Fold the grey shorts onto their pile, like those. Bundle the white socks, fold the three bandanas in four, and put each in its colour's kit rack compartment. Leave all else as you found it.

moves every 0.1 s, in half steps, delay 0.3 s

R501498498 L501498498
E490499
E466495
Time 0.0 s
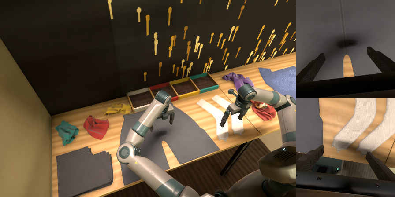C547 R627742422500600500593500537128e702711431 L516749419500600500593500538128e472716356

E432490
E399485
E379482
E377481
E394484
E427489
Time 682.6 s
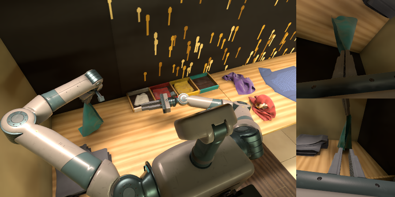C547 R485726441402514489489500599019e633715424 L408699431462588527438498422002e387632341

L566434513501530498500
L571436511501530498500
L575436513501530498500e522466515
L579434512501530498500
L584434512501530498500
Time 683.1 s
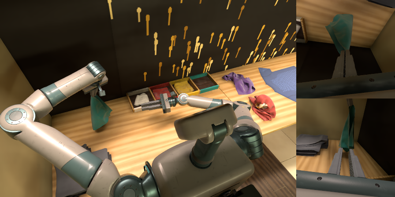C547 R485726441402514489489500599019e633715424 L419687433470589534423498436002e389627341

L584436510501530498500
L579442508501526498500
L569452506501522498500
L554464505501518498500
L536476502
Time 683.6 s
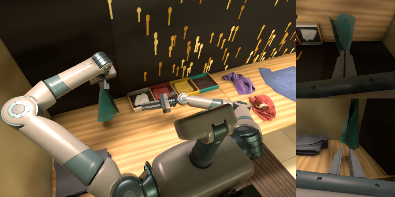C547 R485726441402514489489500599019e633715424 L434675436478589539412499453002e394620345

hold
hold
hold
hold
hold
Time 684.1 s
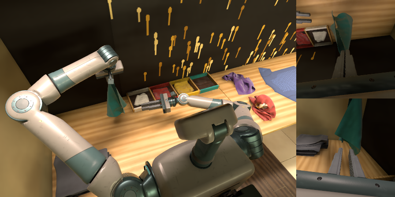C547 R485726441402514489489500599019e633715424 L445668437484589542407500463002e398616347

hold
hold
L501500496502500501500
hold
hold
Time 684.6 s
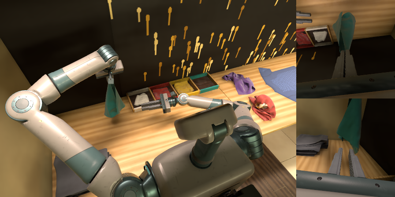C547 R485726441402514489489500599019e633715424 L445668437484589542407500464002e398616347

L501498498
hold
hold
hold
hold
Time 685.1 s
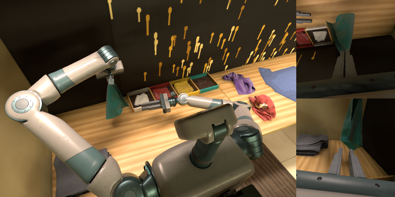C547 R485726441402514489489500599019e633715424 L445668437484589542407500464002e397616347

hold
hold
hold
hold
hold
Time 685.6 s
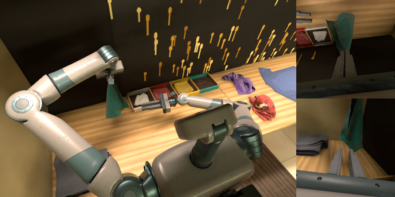C547 R485726441402514489489500599019e633715424 L445668437484589542407500464002e398616347

hold
hold
hold
hold
hold
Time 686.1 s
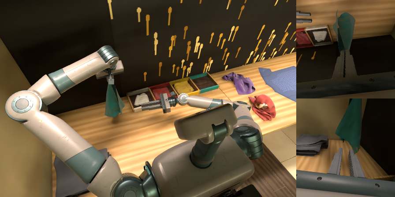C547 R485726441402514489489500599019e633715424 L445668437484589542407500464002e398616347

hold
hold
hold
hold
hold
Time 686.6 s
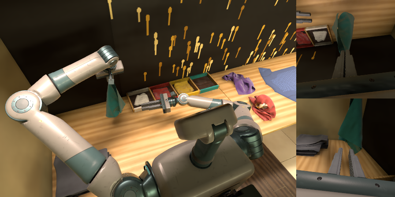C547 R485726441402514489489500599019e633715424 L445668437484589542407500464002e398616347

hold
hold
hold
hold
hold
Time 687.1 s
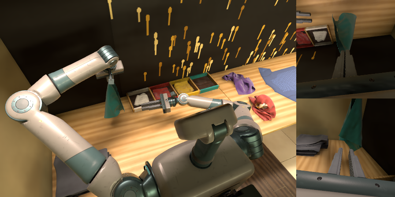C547 R485726441402514489489500599019e633715424 L445668437484589542407500464002e398616347

hold
hold
hold
hold
hold
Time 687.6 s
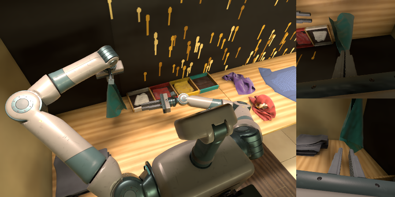C547 R485726441402514489489500599019e633715424 L445668437484589542407500464002e398616347

hold
hold
hold
hold
hold
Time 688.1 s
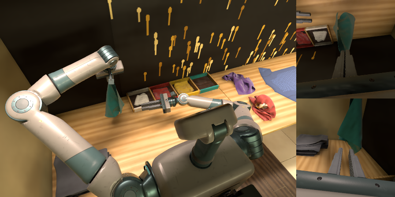C547 R485726441402514489489500599019e633715424 L445668437484589542407500464002e398616347

hold
hold
hold
hold
hold
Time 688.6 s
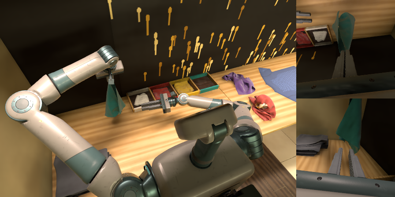C547 R485726441402514489489500599019e633715424 L445668437484589542407500464002e398616347

hold
hold
hold
hold
hold
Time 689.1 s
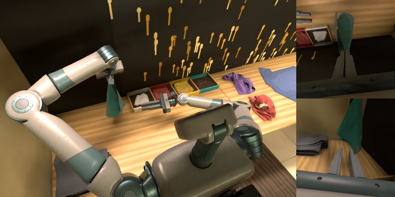C547 R485726441402514489489500599019e633715424 L445668437484589542407500464002e398616347

hold
hold
hold
hold
hold
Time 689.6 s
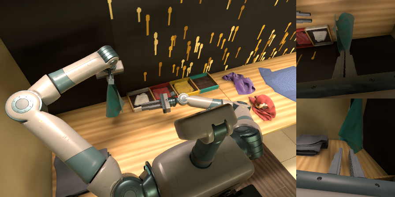C547 R485726441402514489489500599019e633715424 L445668437484589542407500464002e398616347

hold
hold
hold
hold
hold
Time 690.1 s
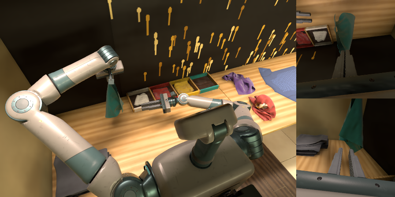C547 R485726441402514489489500599019e633715424 L445668437484589542407500464002e398616347

hold
hold
hold
hold
hold
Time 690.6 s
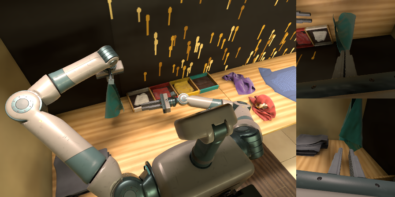C547 R485726441402514489489500599019e633715424 L445668437484589542407500464002e398616347

hold
hold
hold
hold
hold
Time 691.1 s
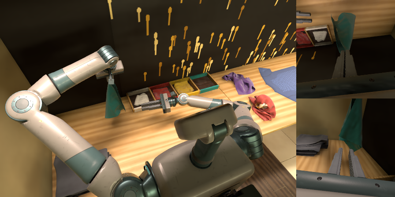C547 R485726441402514489489500599019e633715424 L445668437484589542407500464002e398616347

hold
hold
hold
hold
hold
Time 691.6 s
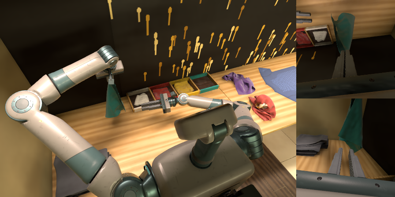C547 R485726441402514489489500599019e633715424 L445668437484589542407500464002e398616347

hold
hold
hold
hold
hold
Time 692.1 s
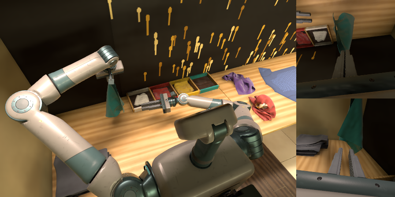C547 R485726441402514489489500599019e633715424 L445668437484589542407500464002e398616347

hold
hold
hold
hold
hold
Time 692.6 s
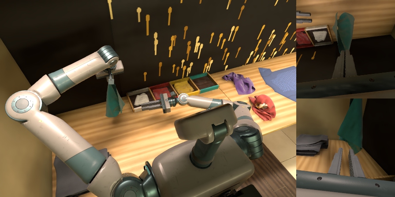C547 R485726441402514489489500599019e633715424 L445668437484589542407500464002e398616347

hold
hold
hold
hold
hold
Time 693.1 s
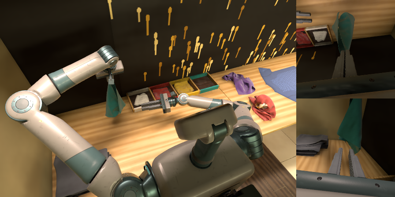C547 R485726441402514489489500599019e633715424 L445668437484589542407500464002e398616347

hold
R496502500499498502500
R492504503499494504500
R484510507498490506500
R479510509499486508506
R471512508499482508500
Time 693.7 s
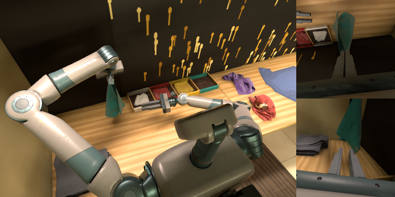C547 R485726441402514489488500599019e633715423 L445668437484589542407500464002e398616347

R467512508498478510500
R461514506498478510500e418540500
R457514504497478512505e413534502
R455514499497478512500
R454514497497476512500
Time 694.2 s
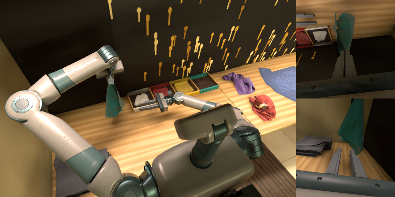C547 R480729443403508477477501597025e624724421 L445668437484589542407500464002e398616347

R452514491497476512500
R448512490496476509500
R446510485496478509500
R446508485497480507500
R455506484497484507500
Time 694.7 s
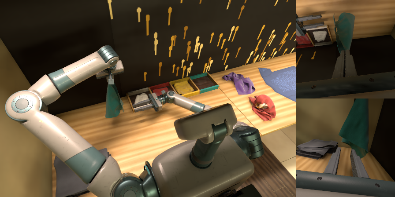C547 R471732443408500462462500592030e606730422 L445668437484589542407500464002e398616347

R465504486498488506500
R478502489
hold
hold
hold
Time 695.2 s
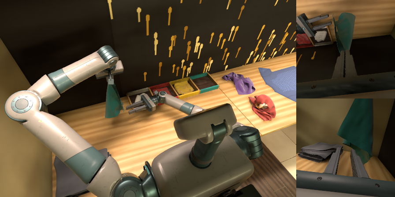C547 R461734441413494451451500587030e589731422 L445668437484589542407500464002e398616347

hold
hold
hold
R502498501
hold
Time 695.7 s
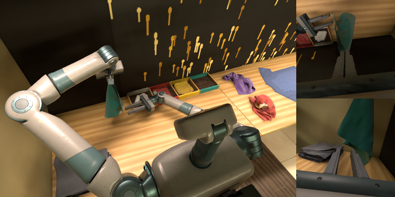C547 R460734440414494450450500587030e587731422 L445668437484589543407500464002e397616347

hold
R503498499
hold
hold
hold
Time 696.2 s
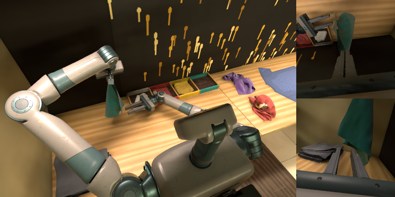C547 R460734440413494450450500587030e587731422 L445668437484589542407500464002e397616347

hold
hold
hold
R498496495e493492506
R492496493
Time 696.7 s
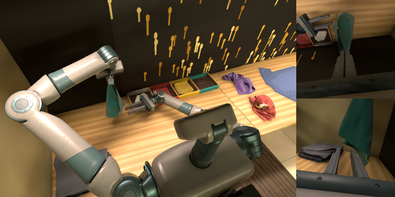C547 R461734441413494450450500587030e587731422 L445668437484589542407500464002e397616347

R485494490
R480494485500498500500
R477492482
R475488481
R473486481
R473484481
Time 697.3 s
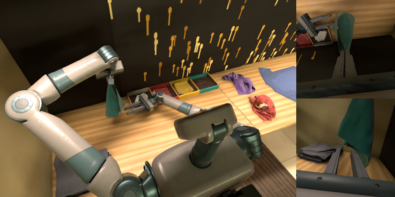C547 R458733439414494450450500586030e586730422 L445668437484589542407500464002e397616347

R475482481
R480482485
R485482490
R490486492
R494490493
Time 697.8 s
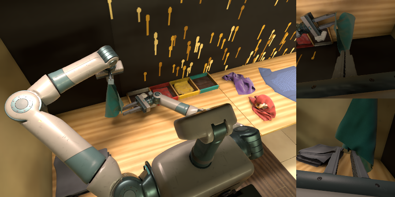C547 R452731436414494449449500586030e581730422 L445668437484589542407500464002e397616347

hold
hold
R501496498
hold
hold
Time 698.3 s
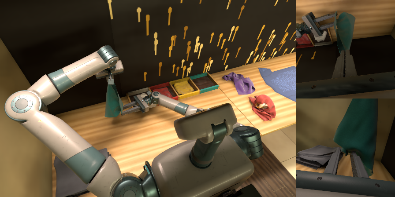C547 R451729435414494449449500586030e581730422 L445668437484589542407500464002e397616347

hold
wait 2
R503498499501500498492
hold
hold
R503500497
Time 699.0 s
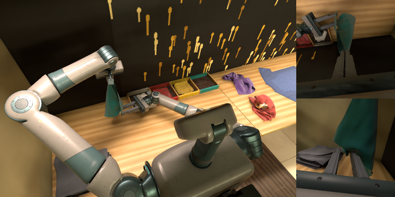C547 R450729435414494449449500586030e581730422 L445668437484589542407500464002e397616347

hold
R503500497500500500492
hold
hold
hold
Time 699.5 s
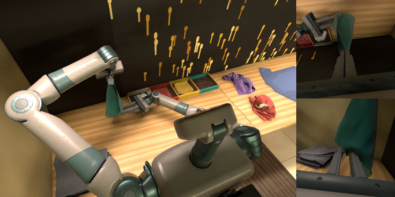C547 R451729435414495449449500586014e581730423 L445668437484589542407500464002e397616347

R501498498500500500494
hold
hold
hold
hold
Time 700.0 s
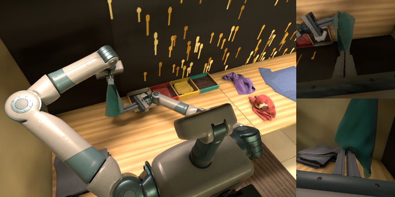C547 R451729435414495449449500586006e581730423 L445668437484589542407500464002e397616347

hold
hold
hold
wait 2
R503498499
hold
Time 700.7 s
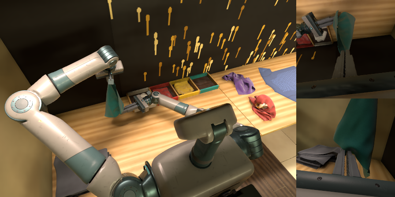C547 R451729435414495449449500586006e581730422 L445668437484589542407500464002e397616347

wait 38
R501498498499500502495
hold
hold
hold
hold
hold
hold
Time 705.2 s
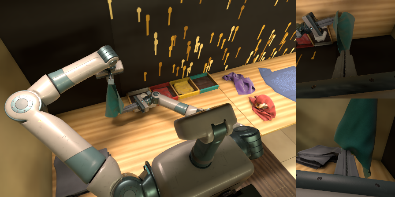C547 R450730435414494449449500586002e580730422 L445668437484589542407500464002e397616347

hold
hold
hold
hold
hold
